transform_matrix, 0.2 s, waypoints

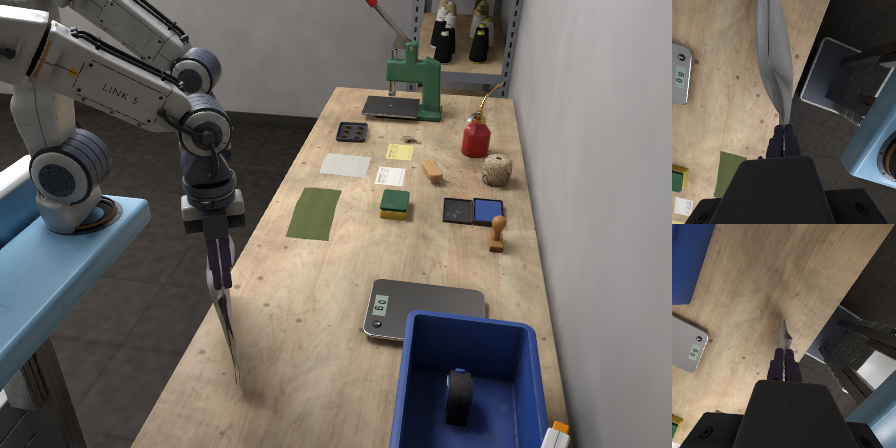R 609 15 1116, 1 0 -100, -91 -42 -1, 2. L 520 211 1115, 0 0 -100, -91 -42 0, 2. Camera 903 -640 1651, -16 83 -53, 98 19 0
right matrix: 0.420 -0.908 0.005 0.609 -0.908 -0.420 0.003 0.015 -0.001 -0.006 -1.000 1.116; gripper: 0.002
left matrix: 0.422 -0.906 -0.003 0.520 -0.906 -0.422 0.003 0.211 -0.004 0.002 -1.000 1.115; gripper: 0.002

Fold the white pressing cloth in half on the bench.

right matrix: 0.221 -0.975 -0.003 0.568 -0.975 -0.221 0.001 0.001 -0.002 0.003 -1.000 1.113; gripper: 0.001
left matrix: 0.216 -0.976 -0.002 0.521 -0.976 -0.216 0.003 0.211 -0.004 0.002 -1.000 1.112; gripper: 0.000
